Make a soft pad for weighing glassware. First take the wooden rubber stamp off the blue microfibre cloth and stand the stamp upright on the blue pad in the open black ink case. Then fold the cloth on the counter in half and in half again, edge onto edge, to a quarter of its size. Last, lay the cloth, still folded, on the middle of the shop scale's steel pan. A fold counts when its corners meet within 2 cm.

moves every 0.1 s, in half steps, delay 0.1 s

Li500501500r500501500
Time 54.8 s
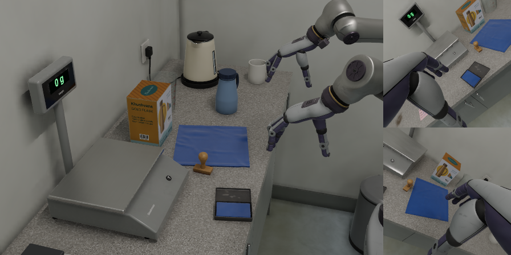C531 R575658581500600500408500540106t516488636i528615637m506616638r482616634 L565658487501600500592499460106t517512636i528385637m506384638r482384634

L491506512t500497501i500502501m500501500r500502500
L478514531501498502500t500492502i500505501m500503500r500504500
L465526552502496503500t500499500i500503501m500501500
L451536568504496503500t500489502i499509501m500505500r500505500
L445542579504494503500t500499500i500502500m500503500r500502500
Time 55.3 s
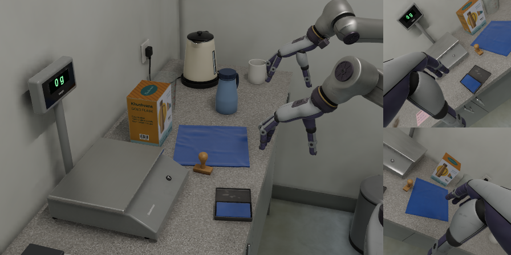C531 R575658581500600500408500540106t516488636i528615637m506616638r482616634 L559662495500600501592501462104t517508637i528389638m505386638r483388634

L442540580505494504500t500498500i500502499m500505500r500503500
L442538580505496504500t500499499i500501499m500505500r500505500
L440536577505494504500i500503499m500505500
L441536579505494504500t500497500i500505500m500505500r500505500
L443538578505494504500t500497500i500502500m500501500r500505500
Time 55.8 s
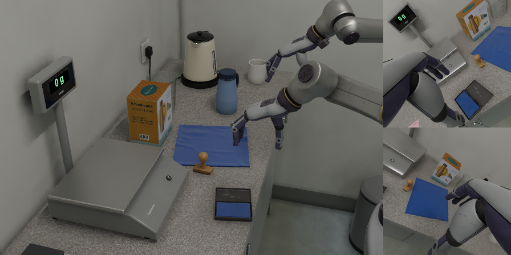C531 R575658581500600500408499540106t516488636i528615637m505616638r482616634 L543673517497600504594504467092t517502637i527395638m506394638r483394634

L441540583506494506500t500487501i499507501m500504500r500506500
L441538583506496506500t500498500i500503500m500503500r500502500
L442538580505496504500t500497500i500505500m500505500r500505500
L441540579503494505500t500500499i500503500m500505500r500504500
L444546577503494505500i500504500m500505500r500505500
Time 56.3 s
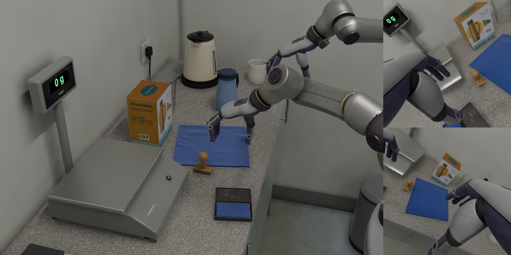C531 R575658581500600500408499540106t516488636i528615637m506616638r482616634 L527684539494600507596508471080t517496637i527402638m505399638r484401634

L447550573505494504500t500497500i500505500m500505500r500505500
L448556570505496504500t500495500m500505500r500505500
L451562568i500504500m500505500
L460560559t500496500i500503500m500504500r500502500
L470552544t500496500i500503500m500502500
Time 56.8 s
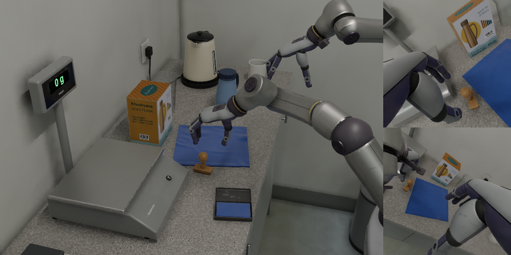C531 R575658581500600500408499540106t516488636i528615637m505616638r482616634 L513699559491599509596511475067t517490637i526408638m505407638r484408634

L483530523t500486499i499509499m500505499
L492512511t500497500i500502500m500502500
Lt500502500i500498500m500501500
L500500500m500498500
Lm500499500
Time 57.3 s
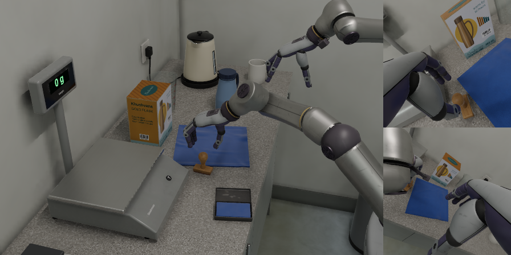C531 R575658581500600500408500540106t516488636i528615637m505616638r482616634 L510705563491599509596511475059t517486637i526411638m505410638r485408634

Lt499500500i500501500m500501500
L498510501t500497500i500502500m500501500r500503500
L497526502t500492500i500504500m500502500r500505500
L496538500t500499500i500501500m500500501
L495542498t500497500i500502500m500502500r500504500
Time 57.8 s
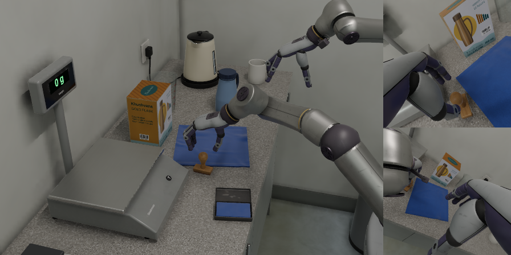C531 R575658581500600500408500540106t516488636i528615637m505616638r482616634 L509708563491599509596511475056t517483637i526412638m506410638r485411634

L496540500i500503500m500502500
L498532501t500499500i500501500m500501500
L497518499t500495500i500503500m500502500
L497508499t500499500i500501500m500501500
Lt500496500i500503500m500502500
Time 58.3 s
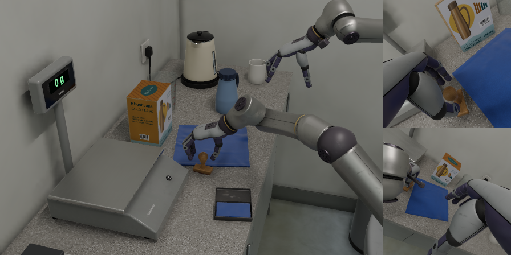C531 R575658581500600500408500540106t516488636i528615637m505616638r482616634 L508716563491599509596511475051t517480637i526415638m506413638r485414634

Lt500501500i500501500m500501500
Lt500495500i499506500m500506500r501506500
Lt500490500i499511500m500511500r501512500
Lt500489500i499512500m500512500r501512500
Lt500489500i499512500m500512500r501512500
Lt500491500i499506500m500511500r500505500
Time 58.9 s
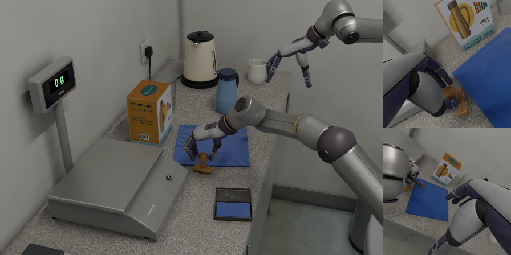C531 R575658581500600500408500540106t516488636i528615637m505616638r482616634 L508717563491599509596511475031t517472637i525425638m505423638r486424634

Lt500502500i500500499m500505500r500505500
Lt500496498i500503499m500500499r500504500
Lt500492497i500506498m500500498
L500490500
L500474500t500492498m500502499r500501500
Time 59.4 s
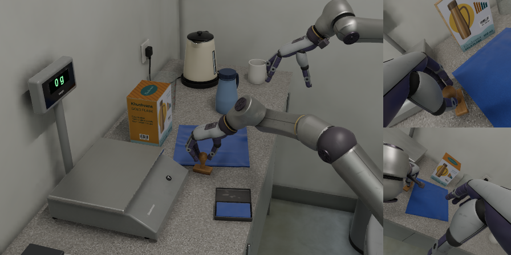C531 R575658581500600500408500540106t516488636i528615637m505616638r482616634 L508716563491599509596511475025t517470637i524429638m506428638r487433634

L500462500m500503499
L500458500
L502468499t501493499
L503486501
hold
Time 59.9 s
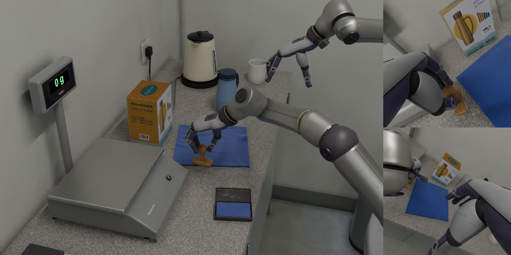C531 R575658581500600500408500540106t516488636i528615637m506616638r482616634 L508708563491599509596511475025t516469637i524429638m506428638r487434634

Lt501492498
L499500498t501491498
L505494484501496502500i499506499
L515486457501494502500
L528480432500494500500
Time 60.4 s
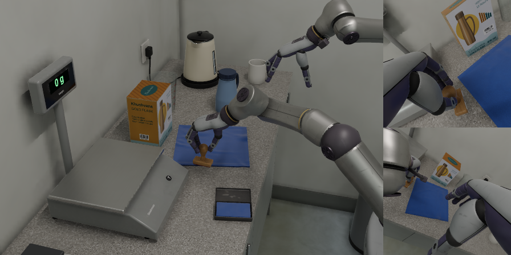C531 R575658581500600500408500540106t516488636i528615637m505616638r482616634 L509707561490599509597512477024t516469637i524429638m505428638r487434634

L537482415499492498500t502490497
L540486404500492500500t502489497i499507498m500503499
L540494402500492500500
L540500402499492498500
L540502402501492497500
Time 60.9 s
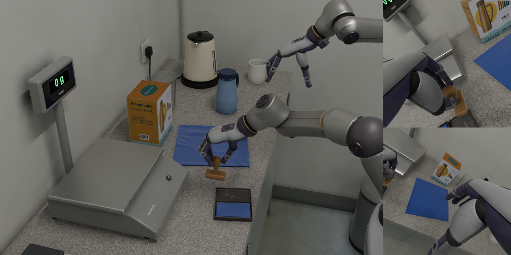C531 R575658581500600500408500540106t516488636i528615637m506616638r482616634 L519703536488599509598513484024t517469637i524429638m505428638r487434634

L537506402501492497500
L536510404499492498500
L532520425497492499500
L521532452
L511530475
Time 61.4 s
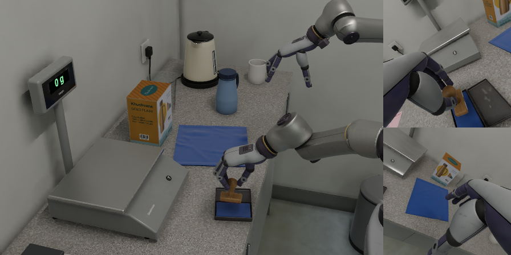C531 R575658581500600500408500540106t516488636i528615637m506616638r482616634 L529707513488599508599513491024t517469637i524429638m505428638r487434634

hold
hold
L498502501
L502508503501500497500
L503516505
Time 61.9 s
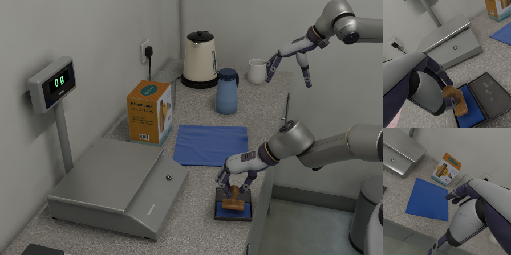C531 R575658581500600500408500540106t516488636i528615637m506616638r482616634 L530710511488599508599512491024t517469637i524429638m506428638r487434634

L503518505
L502516503t500493498i500506498m500502499
L501510502t500498500i500502500m500501500
L500504500t500501500i500499500m500499500r500499500
Lt500501500i500498500m500498500r500498500
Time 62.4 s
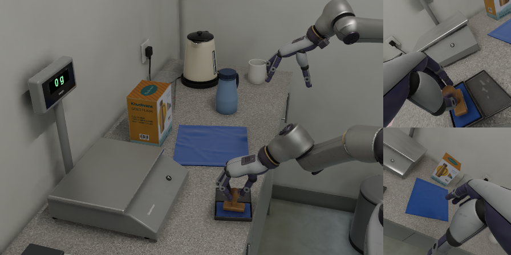C531 R575658581500600500408500540106t516488636i528615637m506616638r482616634 L530713512489599508599512491025t517470637i524429638m506428638r487434634

Lt500501500i500498500m500497500r500497500
Lt500502500i500497500m500497500r500497500
Lt500505500i501493500m500495500r499493500
Lt500509500i501490500m500491500r499486500
Lt500508500m500493500r499487500
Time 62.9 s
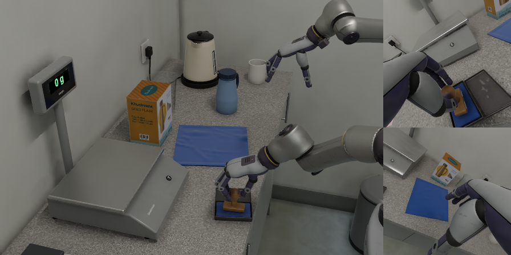C531 R575658581500600500408500540106t516488636i528615637m505616638r482616634 L530714512489599508599511491035t517474637i525423638m505422638r486428634

Lr499491500
hold
hold
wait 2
R483510514500496500500t500502501i500497501m500497500r500497500 L498478501
R464522527501492502500t500505501m500499500r501494500 L497454502i500501500
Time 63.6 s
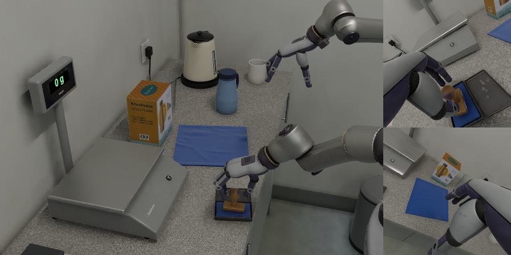C531 R575658581500600500408500540106t516488636i528615637m505616638r482616634 L530714512489599508599511491047t516480637i525417638m505417638r485416634

R447534541501490502500t500515503i499492502m500495500 L493438513
R436540554501488502500t500502501i500497500m500496500 L493436529502502499500t500498500i500502500m500502500r500502500
R430546560501486502500t500504500i499493500m500491500r501494500 L487456551504500500500t500495500i500504500m500501500
R433544556500486504500t500506499i499492499m500488500r501489500 L482482570507498501500t500498500i500502500m500502500r500503500
R431546557500486504500t500509499i499490499m500488500r501488500 L477500582507498501500t500497500i500503500
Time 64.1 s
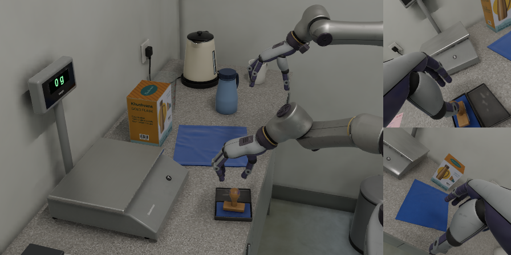C531 R560667593499600500405499530096t517496638i528608639m506609638r483609634 L528700518490599510599511491044t517479637i525419638m506418638r485418634

R431546557502486503500t500509499i499490499m500488500r501488500 L477504582508500502500t500494499i500505499m500503500r500502500
R429546558501488502500t500510500i499489500m500488500r501488500 L479506581508500502500t500499500i500502500m500501500r500502500
R432544559501488502500t500512500i499487500m500488500r501488500 L479506578508498502500t500496499i500504499m500502499r500503500
R432550559502486503500t500511500i499487500m500488500r501488500 L478510579508498502500t500501500i500499500m500502500
R434552555502486503500t500510500i499488500m500489500r501494500 L480512580508500502500t500499500i500502500m500501500r500502500
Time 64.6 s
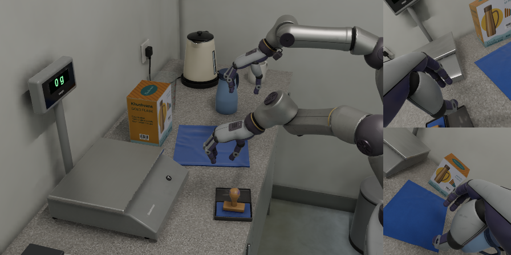C531 R541680609497600500402497517062t517511637i526590638m506590638r485590634 L522700541489598517599512493036t517474636i525423638m506420638r486421634

R438560553502488503500t500509500i500495500m500495500r500495500 L481520577505500502500t500496499i500503499m500501500
R445570549501488502500t500509500i500495500m500495500r500495500 L482530574505500502500t500501500i500499500m500499500
R449580544t500503499i500496499r501494500 L483544572t500497500i500501500m500501500
R453584535t501512497i499489498m500493498 L484550566t500502501i500498501
R459590530t500502500i500498500m500498500 L485552563t500499500i500501500m500501500
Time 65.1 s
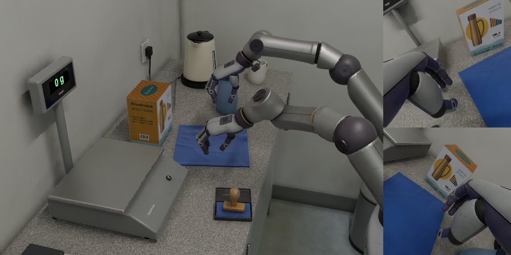C531 R525698622496600500400496506037t517525637i525578638m505579638r486579634 L517707562488597521599513494033t517472636i525424638m506421637r486423634

R470590524t500509498i500496499m500497499 L485550559t500502500i500499500m500502500
R477574520501500502500t499496501i500504501m500501501 L487542546t500501500
R483554514 L492530532
R490528508 L494514515
Rt500498501m500501500 L498506505
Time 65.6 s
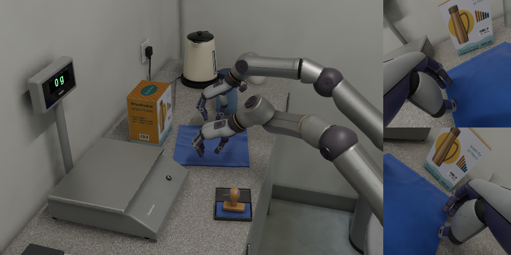C531 R517719629495600501400495506030t516528636i525575637m505576638r486577634 L514719575488597522599514494033t517473636i525424638m506424637r486423634

hold
hold
R499502498 L500502500499498498500
R499516498499500498500 L498516501494498494500
R500530500 L498530501489498488500
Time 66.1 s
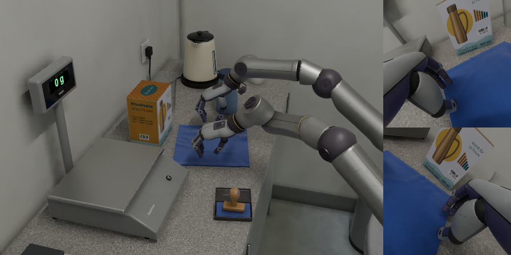C531 R517720629495600501400495506033t516526637i525576638m506577638r486577634 L513720576488597522599513494033t517473636i525424638m506424637r486423634

R498536501498500497500 L498534501488498486500
R498532501 L501534502489498488500
R499522498501500497500 L500524500493500492500
R500512500 L500512500
R500506500 L498506501
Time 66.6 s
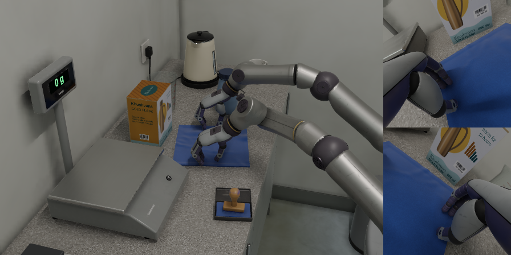C531 R517728629497600500400497506033t516526637i525576638m505577638r486577634 L514728576498599513600503495033t517473636i525424638m506424637r486423634

R501506502t500503500i500498500m500497500r500497500 L499506503t500499500i500502500m500502500r500503500
R500504500t500505500i500496500m500495500r500495500 L500506500t500496500i500505500m500504500r500505500
R500506500t500505500 L500508500
R500508500t500501500i500501500m500501500r500495500 Lm500503500r500503500
Rt501513497i499494499m500497499r500496500 Lt500496499i500502499m500501500r500504500
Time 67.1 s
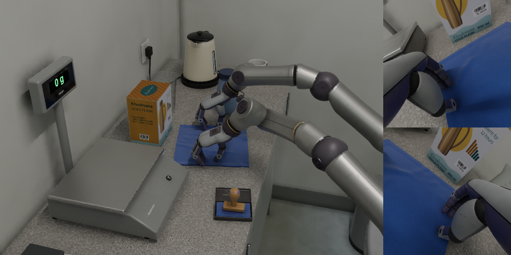C531 R516729629497600500400497506026t516530637i524573638m505573638r486573634 L514729576498599513600503495027t517471636i524428638m506427637r486427634

Rt502524492i499487496m500493497r500496500 Lt501484496i499509497m500504499r500505500
Rt503529489i499483495m500491497 L500508500t502473491i499516495m500508498
Rt502518493i499489496r500498500 L500508500t503473490i499516495m500508497
R500504500t501506498i500495499m500498500r500498500 L500508500t502485494i499509497r500503500
R500506500t500501500i500497500m500500501r500498500 Lt501493497i499506498m500502500r500503500
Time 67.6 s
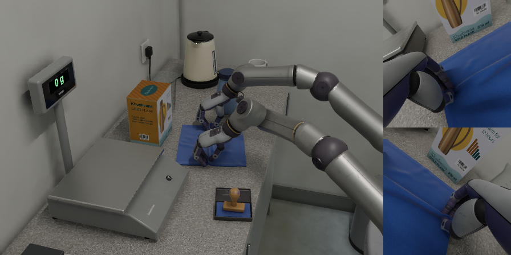C531 R516729629497600500400497506002t518547632i524565636m506566635r487568634 L513730576498599513600503495002t518454632i524437635m506435635r487432634

Rt500498501i500499500r500498500 L500506500t500499500i500504500m500499502r500503500
R500508500t500496502i500500501m500501502r500498500 Lt500502501i500502500r500503500
Rt500495503i500501501r500498500 L501508502t499504502i500501501m500498502
Rt499495502i500502501m500502502 L501510502t499504502m500498502r500502500
Rt500499501i500500501m500501501r500498500 Lt500502501i500501500m500499502
Rt501508498i500495499m500498500 Lt501492498i500506498m500501501r500501500
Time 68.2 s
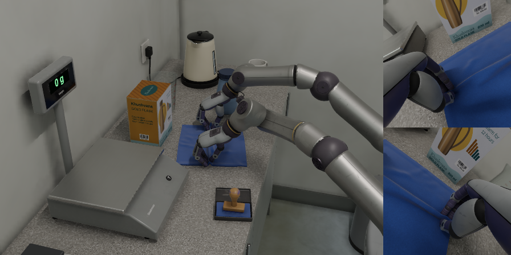C531 R516729629497600500400497506006t517543635i524565637m505565636r487564634 L513730576498599513600503495005t517458634i523438637m506436635r487437634

R500508500t502517494i499490497m500495499 Lt502483494i499511496m500504500r500501500
Ri499490496r500498500 Lt502485494m500504499r500501500
Rt502517493i499488496m500495498 L500510500t502482492i499513495m500504499r500502500
Rt502523489i499484494m500493497r500498500 Lt502477490i499516494m500506499
Rt503524488m500493497 Lt503477489m500506498
Rt503525488i499483493m500493497r500499500 Lt503476489i499517493r500502500
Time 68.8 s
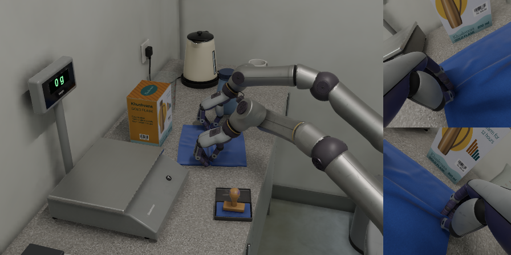C531 R516729629497600500400497506000t518546634i524563637m505562636r487561634 L513730576498599513600503495000t518455634i523438637m506439635r487440634

Rr500499500 Lt503475489i499518493m500506498r500502500
Rm500493497 Lt503475488
Rt503525488m500492497r500499500 Lm500507498
Ri499482493 Lt503474488i498519492r500502500
hold
Rr500499500 Lm500507497
R502506499t503526488m500492497 L503508501t503473487i498520491m500508497r500501500
R502488499499500503500 L502488499499500503500
R502466499500500504500t503526487i498481492 L501468497500500504500
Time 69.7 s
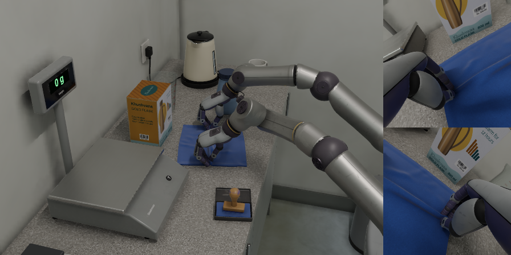C531 R516729629497600500400497506000t518546635i524563637m505562637r488559634 L513729576497599512600503495000t518455635i523438638m505440636r488443634

R500448500501500506500t503527487m500491496r500499500 L501450497502500508500
R500440500500498509500 L502442499500500509500r500501500
R503434501500498512500 L505436502500500512500
R503430501500500512500 L504432500500500512500i498521491
R503424501501500513500 L503422498501500513500
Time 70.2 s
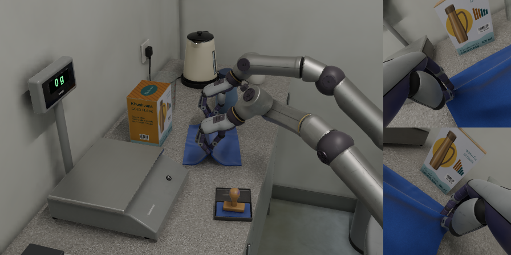C531 R516714629489599500401489505000t518547635i524564638m506562637r488558634 L514715576489599513599512495000t518454635i523438638m505441636r488444634

R503424501501500513500i498480492 L501422497501500513500
R504430500501500511500 L502430499502500512500t503472487m500508496
R503444501500500509500r500499500 L500444500500500509500
R501466502m500490496 L502468499498500505500
L500492500i498522491m500509496
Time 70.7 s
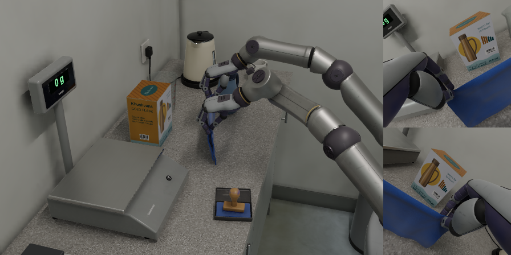C531 R517696629478598501403478506000t518547635i524564638m506562637r488557634 L514696576479597514597522495000t518454635i523438638m505440637r488445634

Lr500501500
Rt503528486i498479491 Lt503472486
Lt503471486i498522490m500509496
Lr500501500
hold
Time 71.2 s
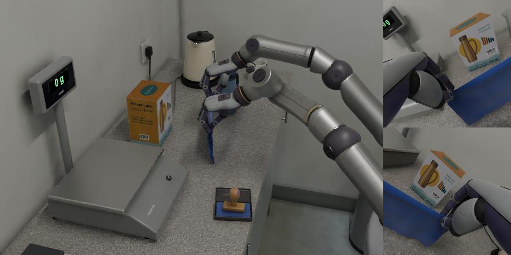C531 R517695629478598501403478506000t518547635i523563638m506561637r488557634 L514696576478597513597523495000t518455635i523439639m506441637r488446634

Li498523490m500510495
hold
hold
hold
hold
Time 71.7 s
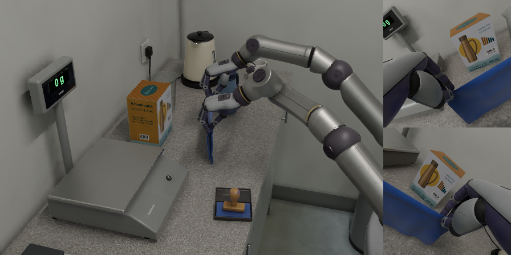C531 R517695629478598501403478506000t518547635i523563638m506561637r488557634 L514696576478597513597523495000t518455636i523439639m505441637r488446634

Lt503470485
hold
hold
hold
hold
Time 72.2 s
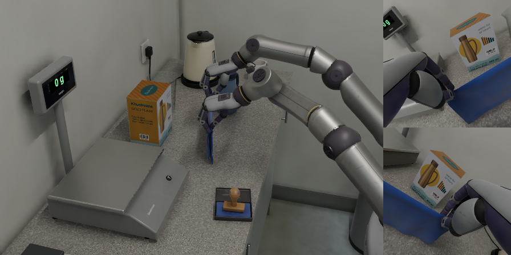C531 R517695629478598501403478506000t518547635i523563638m506561637r488557634 L514696576478597513597523495000t518455636i523439639m506441637r488446634

hold
hold
hold
hold
R520514498 L522512499
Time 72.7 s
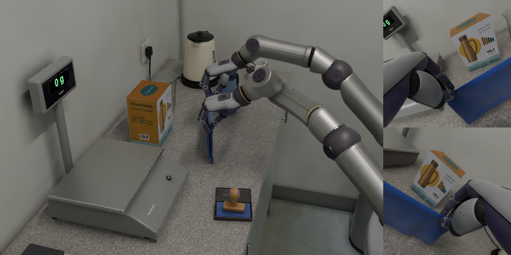C531 R517695629478598501403478506000t518547635i523563638m505561637r488557634 L514696576478597513597523495000t518455636i523439639m506441637r488446634

R540528498 L545526498
R554536498500500496500 L554534498497500495500
R551544497499500489500 L549544498493500488500
R549548498500500484500 L549548498490498483500
R547552499500500479500 L547548499488498479500
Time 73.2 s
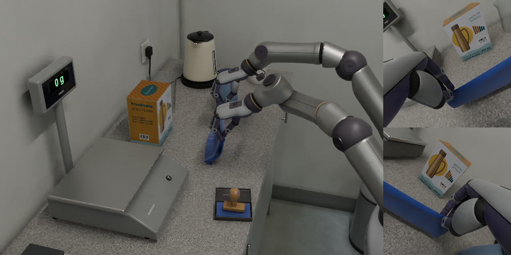C531 R528705628483599501402483506000t518546635i523563638m506561637r488557634 L525705575483598510598517494000t518455636i523439639m505441637r488446634

R545552498499500478500 L545552498487500477500
R543548499498500480500r500499500 L545552498488500479500
R538542499499500487500 L538546499492500486500
R538536499 L536540498496500493500
R536534498 L535536497
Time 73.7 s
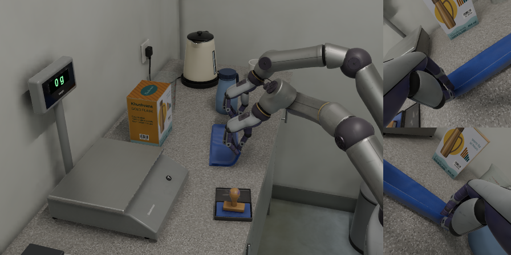C531 R540718628499600500400499506000t518546635i523563638m505561637r488556634 L538718574500600501600500494000t518455636i523439639m505441637r488446634

R533534498t503528486 L535532497
R530528497t502521491i499484494m500493497r500502500 L529530498t502477490i499517493m500507497r500498500
R527522499t500505498i500494498m500499499r499506500 L525524500t500492497i499507497m500501499r499494500
R513510499t499489501i501506500m500508500r499510500 Lt499508501i501494499m500491500r499486501
R502498499t499493502i500501500m500503501r499506500 L504498500t499504501i500499499m500496500r499493500
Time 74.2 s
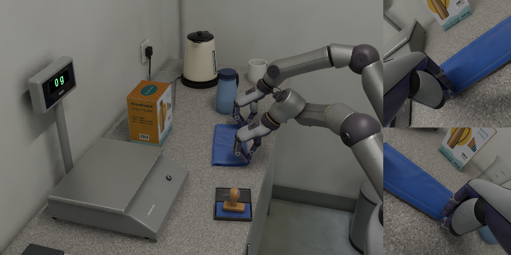C531 R549725627499600500400499506001t518545636i523563638m505561638r487560634 L546726574500600501600500494000t518455636i523438639m506441637r488442634

R500488500t499487502i501506500m500508501r499509500 L499488498t498511501i501494499m500491500r499492500
R500476500t499494501i500502500m500503500r500504500 L499476498t499505501i500497500m500497501r500498499
R498458501t500492500i501507500m500508500r499508500 L500458500t500508500i501492500m500493500r499492500
R498450501t500492500i501508500m500508500r499509500 L501450502t500510500i501490500m500491500r499491500
R499464503m500507500 L500464500r499491500
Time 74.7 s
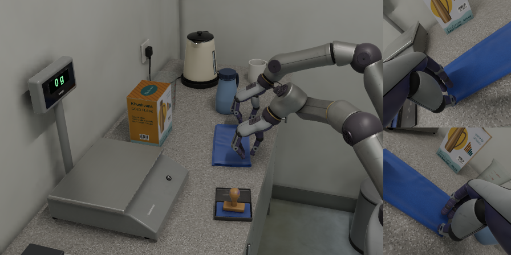C531 R549718627499600500400499506023t516532637i524570638m505571638r486571634 L546719574500600501600500494019t516466637i524431638m506430638r487430634

Rt500496500 L500488500
R500500500r500501500
Lr500499500
R499500498500504500500t500499500i500501500m500501500r500501500 L499498498
R494498490500520500500t500498500i500502500m500502500 L493486483499506503500
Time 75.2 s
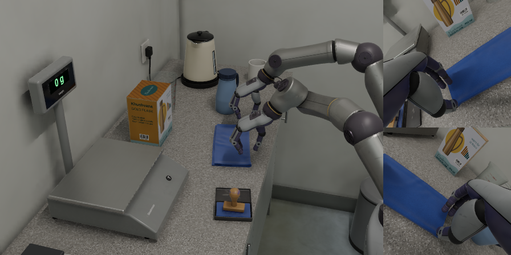C531 R549715628499600500400499506033t516527637i525576638m506577638r486577634 L546716574500600501600500494034t516474637i525424638m505424638r486423634

R491494480500536500500 L487472468499510503500
R487492473500544500500t500497500i500503500m500503500r500502500 L484464463502512503500
R483494470500546500500t500501500i500499500m500499500r500500499 L484464463500514504500
R482496469500548500500t500497500i500503500m500503500r500504500 L483462461500514504500
R482496469500550500500 L480462461500514504500
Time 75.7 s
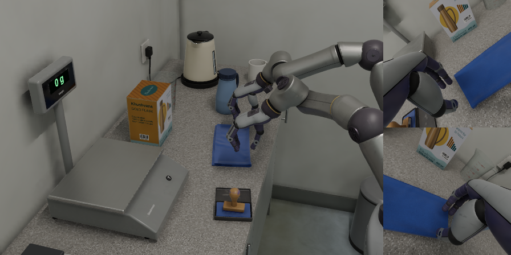C531 R546714622500600500409500541037t516525637i525578638m506579638r486579634 L542708565497600501599503484034t516474637i525424638m506424638r486423634

R481496470501552502500t500496500i500504500m500504500r500504500 L476464456501516506500
R479500470501554502500t500497500i500503500m500503500 L474466453501518506500
R481502470500556500500r500502500 L470470446501518506500
R481506470500558500500r500501500 L464476435504518507500
R482508467500556500500 L461484426504520507500
